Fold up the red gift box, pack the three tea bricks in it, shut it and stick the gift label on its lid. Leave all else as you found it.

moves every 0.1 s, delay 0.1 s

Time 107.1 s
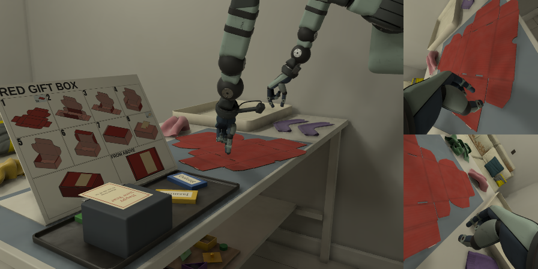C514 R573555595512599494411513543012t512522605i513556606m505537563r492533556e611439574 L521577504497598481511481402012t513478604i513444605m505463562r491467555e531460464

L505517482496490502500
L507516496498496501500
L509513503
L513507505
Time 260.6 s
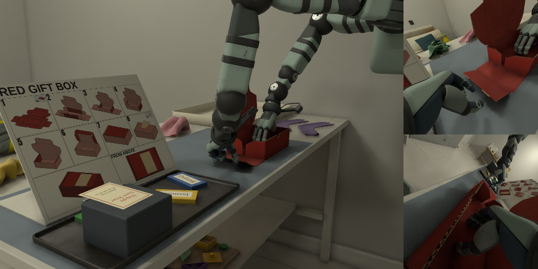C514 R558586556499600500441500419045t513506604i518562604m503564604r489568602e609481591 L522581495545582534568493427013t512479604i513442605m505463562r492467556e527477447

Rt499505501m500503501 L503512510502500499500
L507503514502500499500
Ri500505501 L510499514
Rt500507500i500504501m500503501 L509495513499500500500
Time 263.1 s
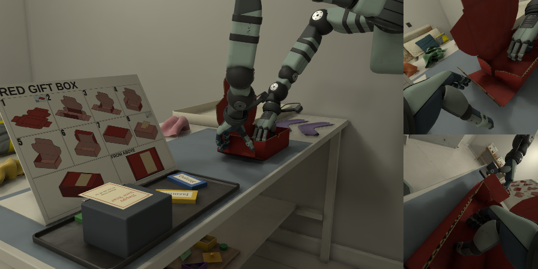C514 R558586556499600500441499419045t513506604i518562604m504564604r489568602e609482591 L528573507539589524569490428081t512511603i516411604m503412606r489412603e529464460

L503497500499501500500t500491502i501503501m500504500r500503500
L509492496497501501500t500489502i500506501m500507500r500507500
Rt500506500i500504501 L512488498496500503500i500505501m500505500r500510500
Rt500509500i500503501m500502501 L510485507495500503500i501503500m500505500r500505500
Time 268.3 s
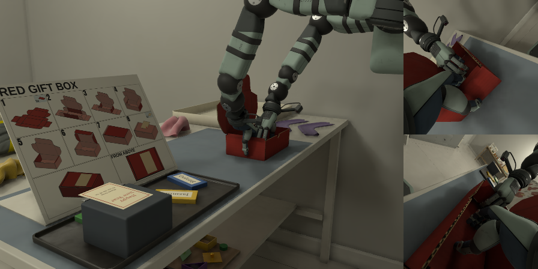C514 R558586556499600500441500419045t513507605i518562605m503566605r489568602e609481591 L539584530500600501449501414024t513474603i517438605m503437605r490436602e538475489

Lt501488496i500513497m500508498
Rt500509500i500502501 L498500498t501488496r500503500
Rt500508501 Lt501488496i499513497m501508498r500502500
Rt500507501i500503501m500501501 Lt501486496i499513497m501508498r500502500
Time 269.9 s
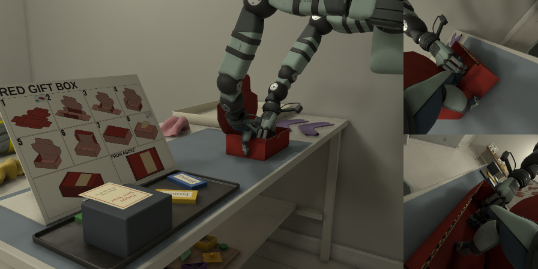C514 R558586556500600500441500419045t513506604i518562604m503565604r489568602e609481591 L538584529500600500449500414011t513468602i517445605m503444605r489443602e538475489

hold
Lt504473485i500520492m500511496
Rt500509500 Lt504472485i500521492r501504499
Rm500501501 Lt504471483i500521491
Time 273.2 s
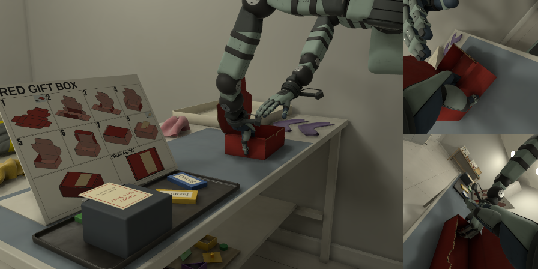C514 R561563538475596486429472435029t558577569i522618585m503620594r486612591e620473600 L538584529500600500449500414004t512465602i516449605m503449604r490449601e538474489

Rt500495506i498457517m500479512r500495504
Rt496485514i496425498m501431510r502452516
Rt487477518i496429466m501413477r505418494
Rt480478515i496461454m501436453r505426459
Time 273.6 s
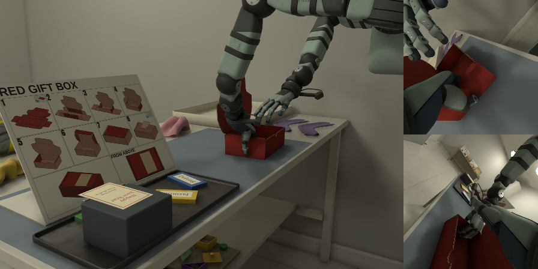C514 R561563538475596486429472435000t550579571i521574600m503597605r486604596e620473600 L538584529500600500449500414004t512465602i516449605m503449604r490449601e538474489

Rt483485509i499491468r503462448
Rt490492503
Rt496496501m500500494
Rt499497500m500501495
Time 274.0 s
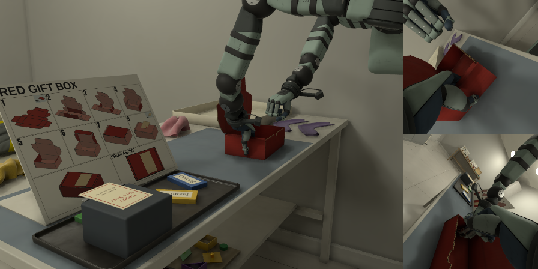C514 R561563538475596486429472435000t530558586i517535554m504533559r492531552e620473600 L538584529500600500449500414004t512465602i516449605m503449604r490449601e538474489

R497502495500499500500 Lt502479489m501507497r501503499
R492507487500498500500e488510493
R486512478500496500500e480515487 Lt502480490
R481516471500495500500e474519481 Lr500503499
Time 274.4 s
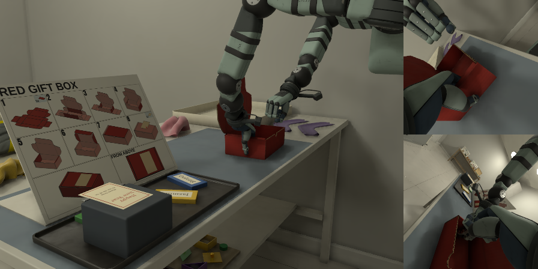C514 R560564537475596486430472434000t529555586i517535553m504534554r492532549e618475598 L538584529500600500449500414004t512465602i516449605m503449604r490449601e538474489

R482517471500495500500
R488517479500497500500
R494516489500498501500
R499517497
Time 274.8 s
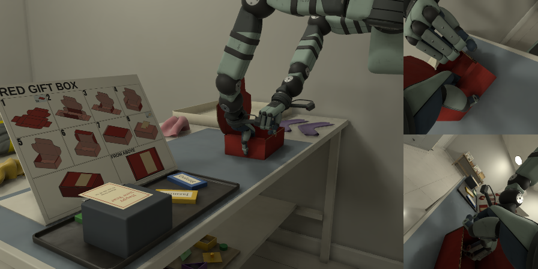C514 R552572525477596484435473429000t530555586i517535553m504534554r492532549e609483591 L538584529500600500449501414004t512465602i516449605m503449604r490449601e538474489

R501516500
R502513501
R502510501
R502510501 Lt503479489i500518492m500508497r500503499
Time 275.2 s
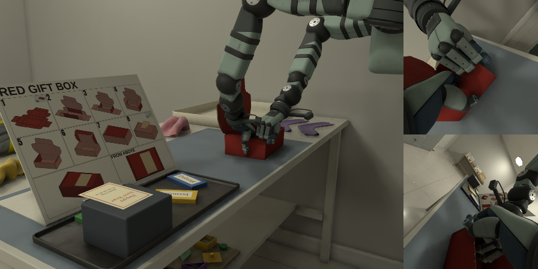C514 R551578525476596484436472429000t530555586i517535553m504534553r492532549e607488589 L538584529500600500449500414004t512465602i516449605m503449604r490449601e538474489

R503512502
R504514503 Lt503480490m500507497
R504515503 Lt502490496i503508497m501503498r500501499
R504516503 Lt501500500i501500500m501500500r501500500
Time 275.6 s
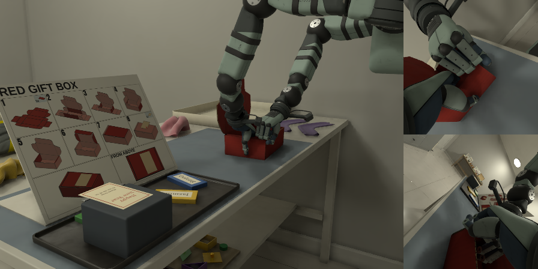C514 R551578524474595483436470429000t530555586i517535553m504535552r492532549e607489589 L538584529500600500449500414004t512465602i513449604m503449605r490449601e538475489

Rm500498504 Lr501500500
Lt500499500i501501500r500501500
hold
hold
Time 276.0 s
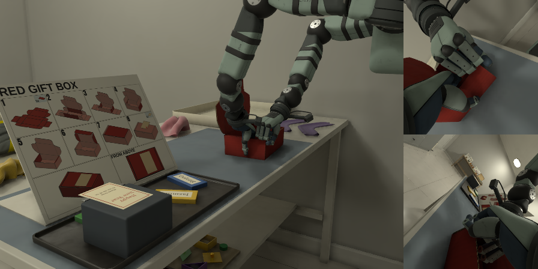C514 R551579525474595483436470429000t530555586i517535553m504534551r492532549e607490589 L538584529500600500449500414007t512468603i515448605m503448605r490449601e538475489

Rt499500500m500499505 Lt501497499
hold
Lt501496498i500502499m500502499
Rm500499506 Li500503499
Lt501496498
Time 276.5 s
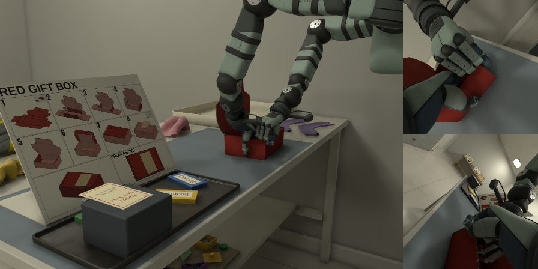C514 R551579525474595483436470429000t529555586i517535553m504534552r492532549e607490589 L538584529500600500449500414007t512467603i515448605m503448605r490449601e538475489

Lt501500501i502502500m500501500r500499501
Lt502495499i502505499m500502500
L499499498t502488496i501508498m500504499r500501500
Rm500500505 L499499498i500508497
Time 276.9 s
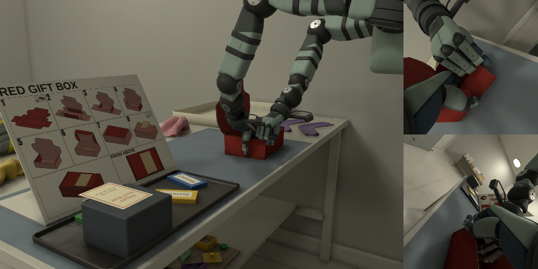C514 R551579525474595483436470429000t529555586i517535553m504533553r492532549e607490589 L538584529500600500449500414007t512468603i517448605m503448605r490448602e538475489

Lt501492497i500507498
Lt501496499i500505499m500503499
Lt500498500i500504499m500502499
Rm500500505 Lt501495498i500506498m500503498
Lt502483493i500512495m501507497r500502499
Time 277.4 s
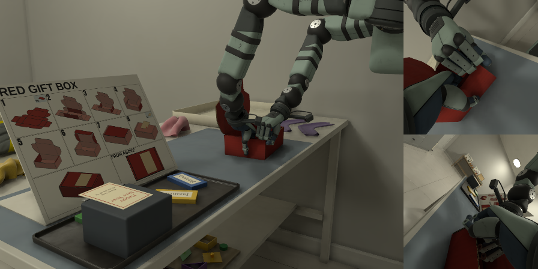C514 R551579525474595483436470429000t529555586i517535553m504533553r492532549e607490589 L538584529500600500449500414006t512467603i517448605m503448605r489449602e538474489

R503515501 Lt504473485i500518492m501510496r500503499
Lt505471482i499520491m501511495r501504499
R503513501m501501504 Lt505471482
R502507502 Lt504471482i496521490
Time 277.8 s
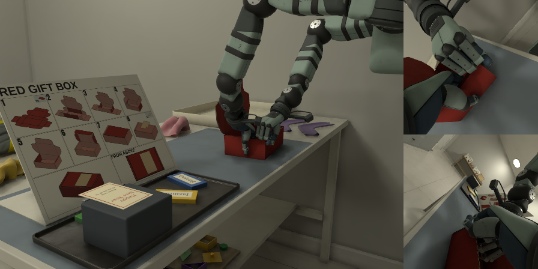C514 R551579525474595483436470429000t529555586i517535553m504533553r492532549e607490589 L538584529500600501450500414004t514466603i523450605m504450605r490450602e538475489

R504498504 Lt502471483m499509496
R509480512 Lt502473485i494519491
R515465522m499500501e520469522 Lt502481491i499513495m500506497r500502499
R521468536500501499500m499500497 L501498498t502494498i502505498m501502499r500501500
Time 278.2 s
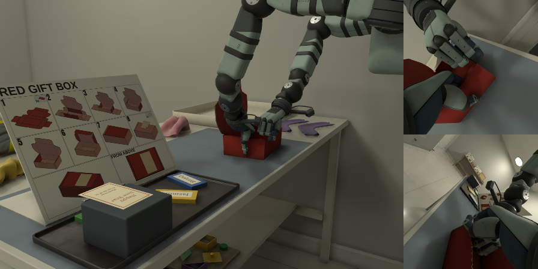C514 R553573528476596484436472429000t529555586i517535553m505534557r492532549e609485591 L537584529500600500449501414003t512466603i515449605m503450605r490450602e538474489

R526480546499504499500 L502497498t502500500i505500500m501500500r500499500
R525486552498511497500 Lt501500500i503500500m501499500
R523486554497519494500 Lt500500499i502500500r500498500
R520486553495527491500 L500499499t500500499i501499500m501499500r500498500
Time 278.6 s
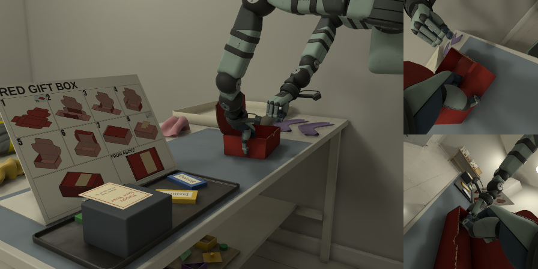C514 R563565549477596485427473437000t529555586i517535553m504534554r492532549e624474602 L538583528500600500449500414007t514468604i519448605m504449605r490450602e538473489

R519486551494533490500e545487515 Lt500503500i501497500m501497500r500496500
R518487548495536490500 Lt499510501i500493500m500493500r500493500
R518487548495536489500 L501500499t499515501i499489500m499490500r500490500
R516488547495535489500 Lt499514501i498490500m499490500r500490500
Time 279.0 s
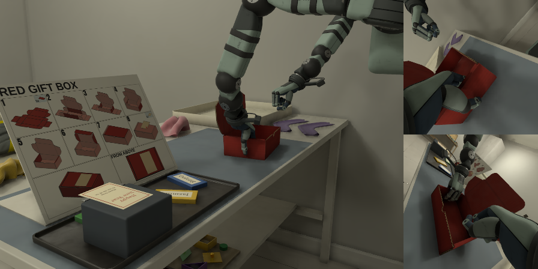C514 R571559571484598486403482482000t529555586i517535553m504534554r492532549e643468609 L537583528500600500449500414018t513474604i520443605m505444605r490444602e538473489

R513488544495534490500 Li498495500m499494500
R510490534496527492500 Li499500500
R506493522498517495500 Li499501500r499499500
R503497510499508497500
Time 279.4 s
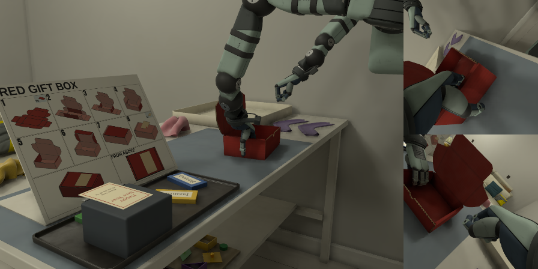C514 R577554588491598485404495526000t529555586i517535553m504534554r492532549e653460609 L537583528500600500449500414036t513485604i518436605m504436605r490436602e538473489

R501499502500503499500
hold
hold
R500499499
hold
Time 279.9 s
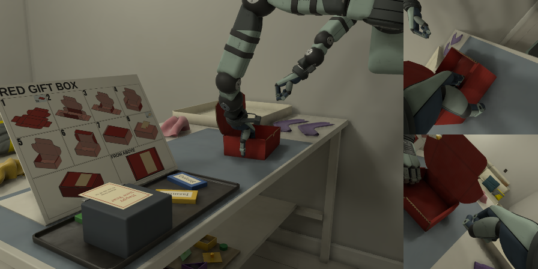C514 R577554589492598485405497530000t529555586i517535553m504534554r492532549e653459609 L537583528500600500449500414037t513485604i518436605m504436605r489435602e538473489

hold
L501499499
hold
L501500499
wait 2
L501494500t500504500i500496500m500496500r500496500
L503487503t500505500i500495500m500495500r500495500
L503473503
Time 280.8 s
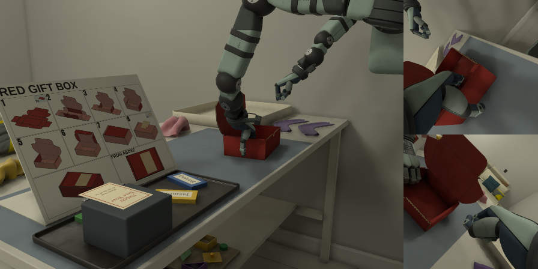C514 R577554589492598485405497530000t529555586i517535553m504534554r492532549e653459608 L538583528500600500449500414037t513485604i518436605m504436605r489435602e538473489

L501458501
L494452491500501500500
L486455477500503500500r500501500
L476469464500505500500t500503500i500497500m500497500r500497500
